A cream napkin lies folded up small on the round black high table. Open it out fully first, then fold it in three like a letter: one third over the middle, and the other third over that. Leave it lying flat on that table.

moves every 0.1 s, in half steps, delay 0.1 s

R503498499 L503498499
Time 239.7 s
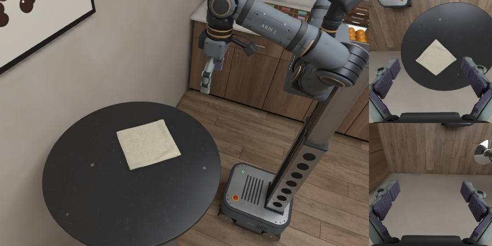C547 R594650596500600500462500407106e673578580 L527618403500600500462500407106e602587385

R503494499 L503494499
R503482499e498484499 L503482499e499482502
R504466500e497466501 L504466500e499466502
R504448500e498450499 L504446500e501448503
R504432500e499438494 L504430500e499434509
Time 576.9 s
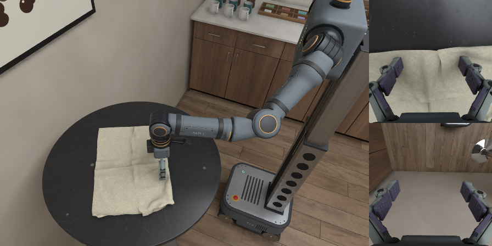C547 R594623596500600500462500407106e673551580 L492706389500600500513500401099e574651392

L547502537
L551502542500504500500
L555502544
L553502543501504498500
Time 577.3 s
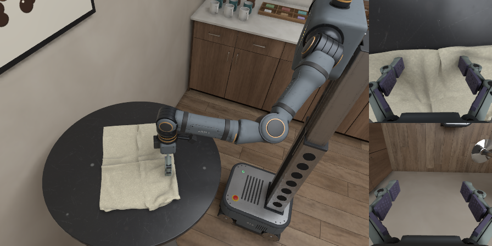C547 R594623596500600500462500407106e673551580 L498706394499600499511499401098e580651387

L550502541
L542502534
L533502526501502498500
L523502517
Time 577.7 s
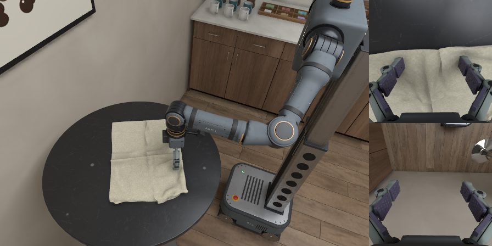C547 R594623596500600500462500407106e673551580 L504706400499600499510499400098e585649383

hold
hold
hold
hold
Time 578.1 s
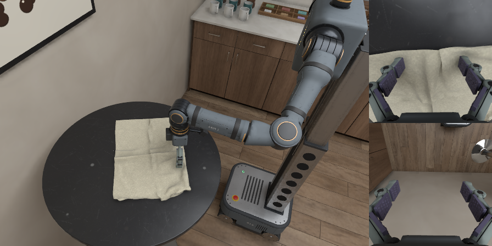C547 R594623596500600500462500407106e673551580 L506706402500600499509499400099e585649382

L504484500503500499497
L506470499503500499490
L506462494500500500490
L506464490500500500490
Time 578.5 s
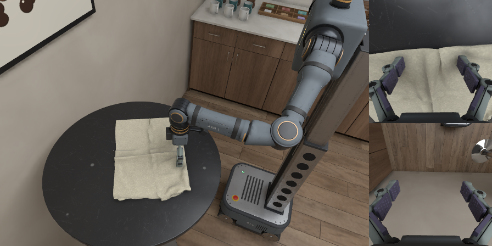C547 R594623596500600500462500407106e673551580 L506704402500600500509500400090e585648381

L509472487500500500479
L510478485500498500467
L511480483
L511482483500498500474
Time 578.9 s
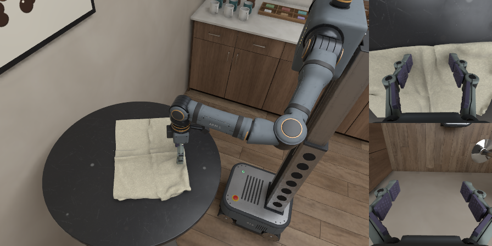C547 R594623596500600500462500407106e673551580 L507700399500600500510500400054e586642377

L512490481
L512502481
L510516485
L508528491
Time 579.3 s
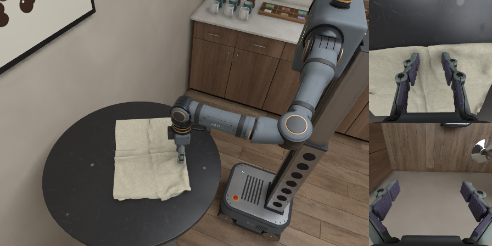C547 R594623596500600500462500407106e673551580 L508700397500600500510500400042e587637375

L507526497
L504518500500500500511
L504510500
L504510500500500500522
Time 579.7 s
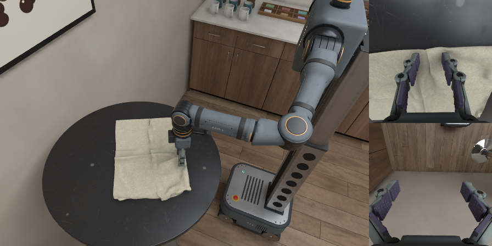C547 R594623596500600500462500407106e673551580 L509702397500600500510500400047e587639375

L504512498
L501512498500500500518
L502512497
L503514499500500500515
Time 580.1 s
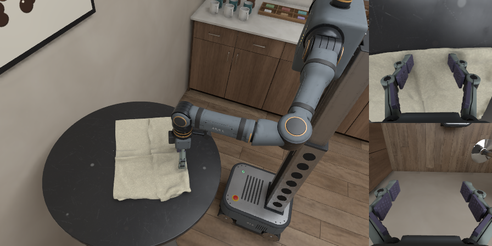C547 R594623596500600500462500407106e673551580 L509704396500600500510500400075e587640376

hold
hold
hold
hold
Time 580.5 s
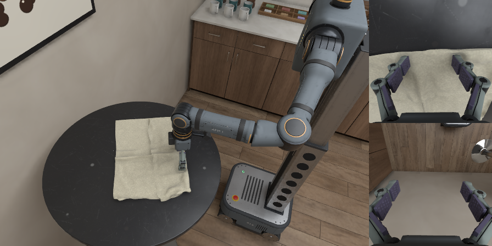C547 R594623596500600500462500407106e673551580 L509705396500600500510500400085e587641376

hold
L500482500500498500497
L490462501501498503490
L456452502500498507500
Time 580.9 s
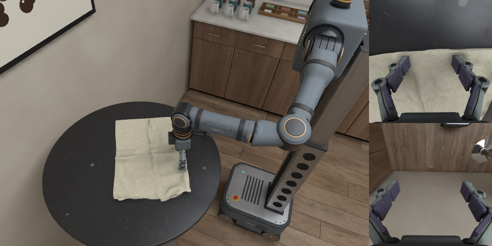C547 R594623596500600500462500407106e673551580 L509704397500600500510500401081e587641376

L422454507499498513497
L393466512498498518500
L378476517497498519496
L369480518496498521500
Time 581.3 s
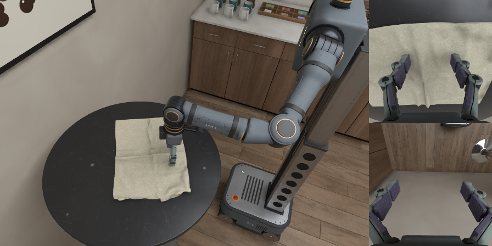C547 R594623596500600500462500407106e673551580 L497698397494600500511500401073e582646382

L368482520496496521495
L368484520495496523500
L375490517495496523500
L394510513496498521500
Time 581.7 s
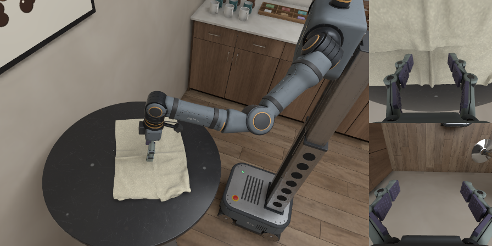C547 R594623596500600500462500407106e673551580 L475696399483598499514501401065e566650402

L421530509495500518500
L450544504
L476544501496500509500
L490534501
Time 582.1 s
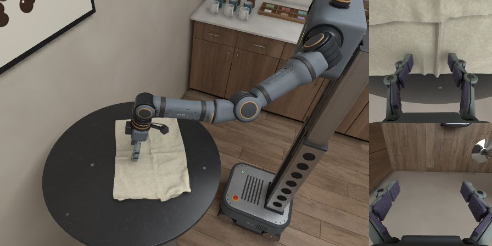C547 R594623596500600500462500407106e673551580 L464701400476597497514501401065e559647411

L498522499498500503509
L500512500
L500516500499500502519
L498516499
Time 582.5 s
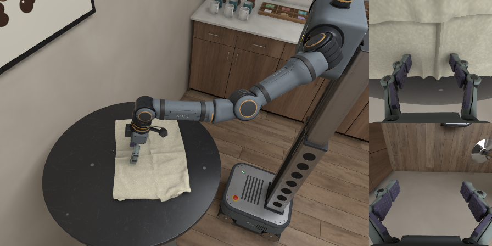C547 R595623596500600500462500407106e673551580 L464703400475597496514500401076e559648412

L497514501500500500512
L501512498500500500500
hold
hold
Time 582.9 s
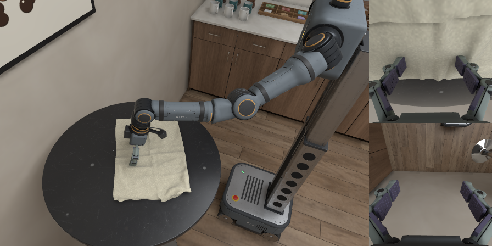C547 R594623596500600500462500407106e673551580 L463705400474597496514500401094e559647412

hold
hold
hold
L501480506500500500495
L496460517501500503490
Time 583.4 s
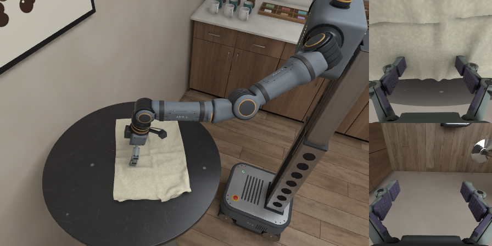C547 R594623596500600500462500407106e673551580 L463705400474597496514500401093e559647412

L483452549500500507490
L470456580500500512472
L461468608499502513500
L456474624496502517468
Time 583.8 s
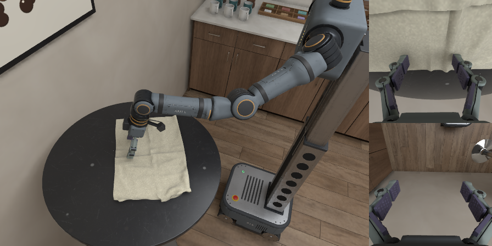C547 R594623596500600500462500407106e673551580 L460699407471596496514500401074e558648414

L453480629498502518500
L452482631497502519478
L451482628498502518500
L455482623498502518500
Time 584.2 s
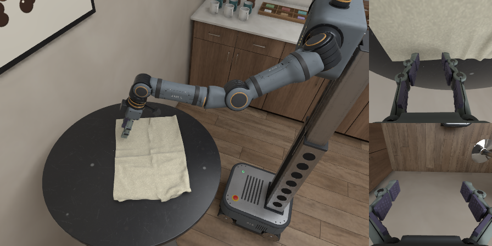C547 R594623596500600500462500407106e673551580 L452697426463593495513500401037e556648424

L468484591499502513500
L483490556
L495494523
hold
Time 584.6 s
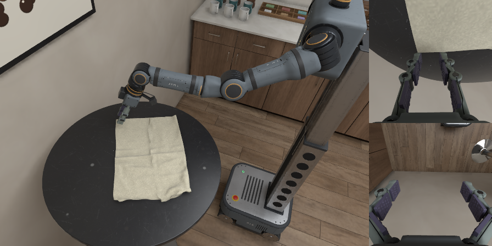C547 R594623596500600500462500407106e673551580 L447695440457590494512500401033e553646435

hold
hold
hold
hold
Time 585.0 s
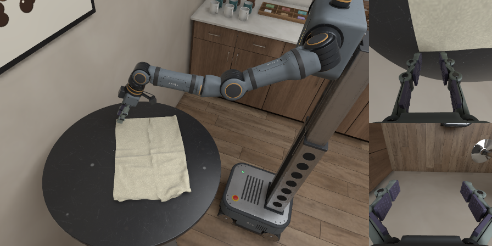C547 R594623596500600500462500407106e673551580 L447695440457590495512500401033e553646435

hold
L504498498
hold
hold
hold
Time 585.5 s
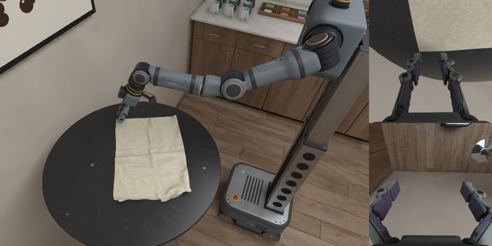C547 R594623596500600500462500407106e673551580 L447695440457590495512500401033e553646435

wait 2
L493512507498498506500
L481528514498498511500
L481538514
L488538511499500509494
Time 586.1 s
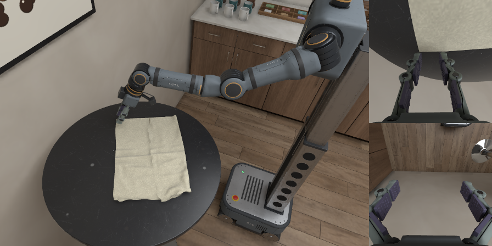C547 R594623596500600500462500407106e673551580 L446697441455589494513500401033e553645436

L495526504
L502514497501500503487
L505504492
L506504490500500500490
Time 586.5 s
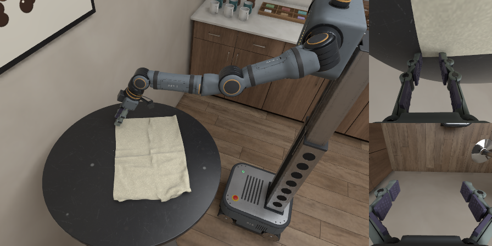C547 R594623596500600500462500407106e673551580 L443701442452587494513500401028e552644438

L506504490500500500490
L505504489
L505502489
L505502489501500498495
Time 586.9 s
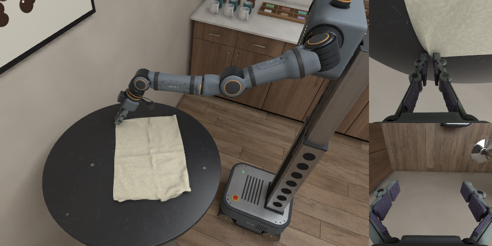C547 R594623596500600500462500407106e673551580 L444702441452587493513500401009e552644437

L505502489501500498495
L506502490
L505502492500500500500
hold
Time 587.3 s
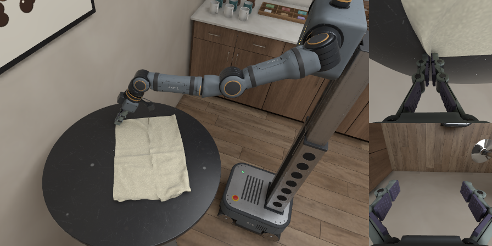C547 R594623596500600500462500407106e673551580 L444702439452588494513500401002e552644436

hold
hold
L511484498501496498500
L517462499504490498500
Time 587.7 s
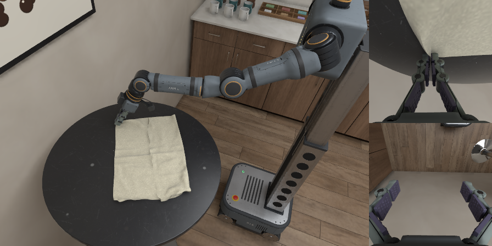C547 R594623596500600500462500407106e673551580 L444702439452587493513500401002e553645436

L526440500508480495500
L538424500512472493500
L548418502515462491500
L559418504517456492500
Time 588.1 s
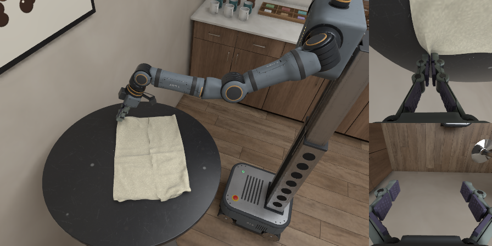C547 R594623596500600500462500407106e673551580 L447694439454589492522503403002e554648435

L565426506519452493500
L571436508519450496500
L573448509521448497500
L577458509520448499500
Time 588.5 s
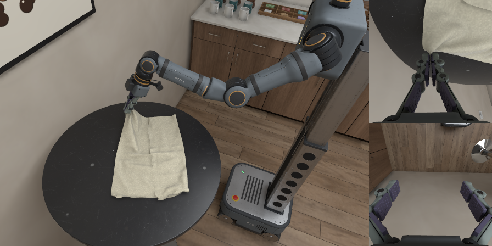C547 R594623596500600500462500407106e673551580 L458682441459591490548512413002e558654431

L579468510518446502500
L579476510515446502500
L581484511514446504500
L576490511513450506500
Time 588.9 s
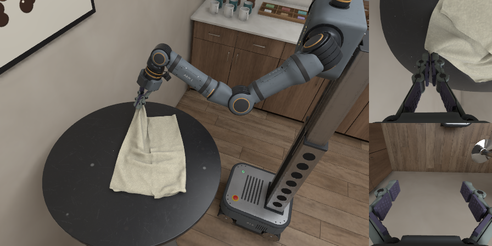C547 R594623596500600500462500407106e673551580 L467679442460591488567519428002e562658429

L558496509508462505500
hold
hold
hold
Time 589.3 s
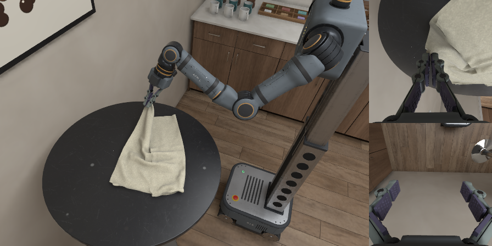C547 R594623596500600500462500407106e673551580 L476678443460590484579525443002e567664429

L503498499501498498500
L503498499
hold
L506498499
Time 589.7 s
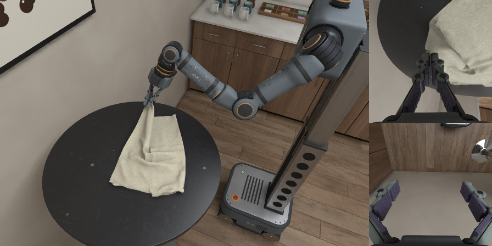C547 R594623596500600500462500407106e673551580 L476678443461591484579524444002e567664429

L521504501502488504500
L542514505504476509500
L561526508506464513500
L572532510506458516500
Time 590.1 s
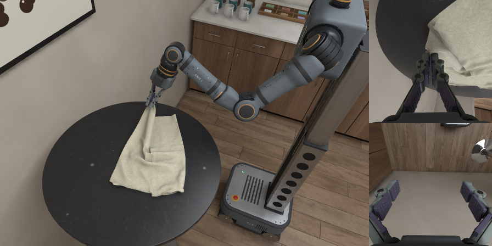C547 R594623596500600500462500407106e673551580 L480680444460590482583528451002e570667428

L575540510505460518500
L572546510504464517500
L567552507501470517500
L559556507500474514500
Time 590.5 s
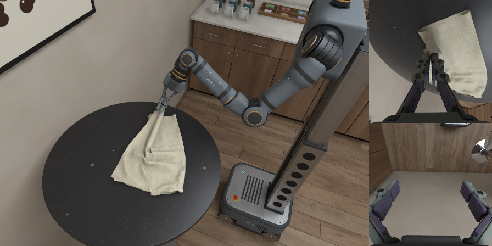C547 R594623596500600500462500407106e673551580 L490686446456586476588537469002e581675430

L552556505500480512500
L543554504498484511500
L535550501497488508500
L531548501496490507500
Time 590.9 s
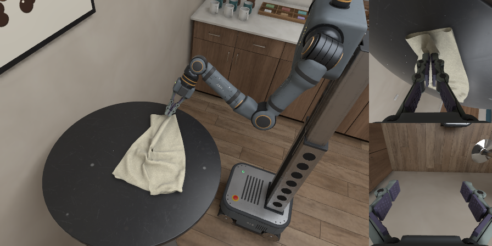C547 R594623596500600500462500407106e673551580 L497694447453584471588541477002e589679431

L522536500
hold
hold
hold
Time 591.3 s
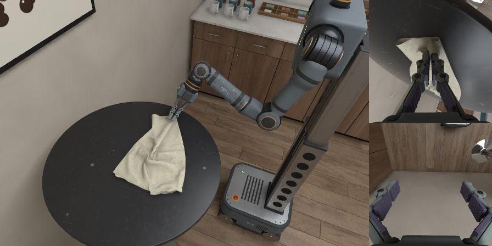C547 R594623596500600500462500407106e673551580 L500699447452582468588543479002e596682434

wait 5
L501498498
hold
hold
L503496499502500501508
L507494500502500501519
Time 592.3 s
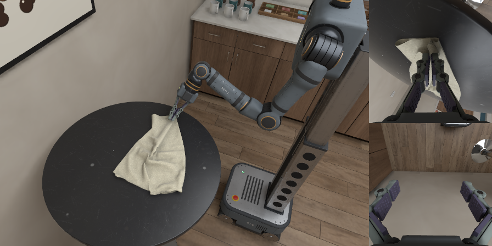C547 R594623596500600500462500407106e673551580 L500699447452582468588543479002e596682434

L511492502
L515488502500500500520
L516472505503502495500
L512456503505504489505
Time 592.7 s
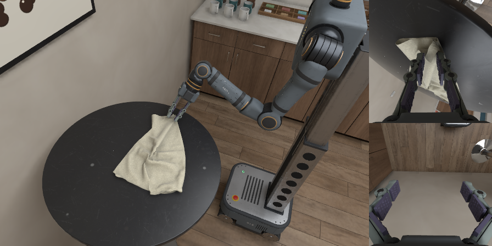C547 R594623596500600500462500407106e673551580 L501698448452582469588543479023e597682434

L486444484510510478500
L457444460512518470500
L428450435512524463500
L412458415511528460504
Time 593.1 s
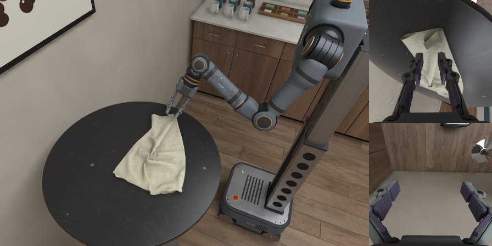C547 R595623597500600500462500407106e673551580 L499691446459588475590535476027e590679430

L405472404507528459500
L407488397504530464500
L409504397500530467500
L412516396497530472500
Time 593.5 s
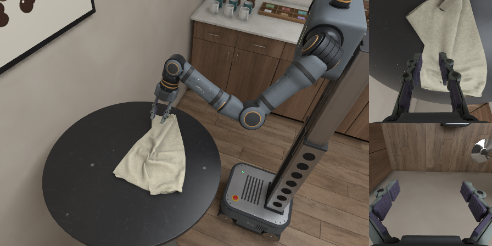C547 R594623596500600500462500407106e673551580 L482688430477596483591515461031e568663418

L412524396495530475500
L419526401492530479500
L442520427494524484500
L469512456
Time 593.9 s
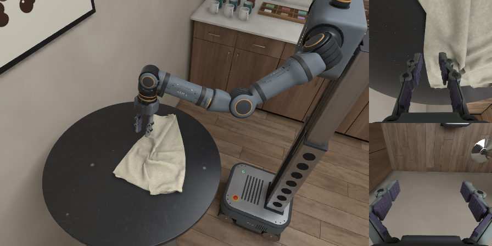C547 R594623596500600500462500407106e673551580 L471692417487598484586503450031e559653420

hold
hold
hold
hold
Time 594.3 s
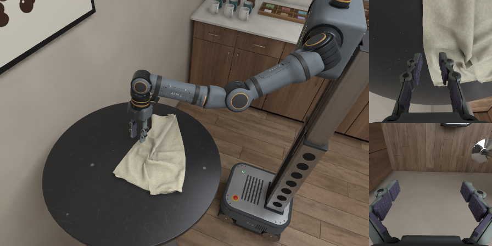C547 R594623596500600500462500407106e673551580 L468693413489598483584500445031e555647422

L503516499503498499500
L503534499507496497500
L504544498508494495500
L504542498508496495500
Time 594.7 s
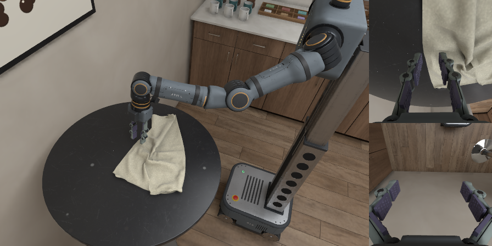C547 R594623596500600500462500407106e673551580 L468697413490598485585500447031e555646422

L504534498
L506528499503498499495
L508518498
L509510496500500500489
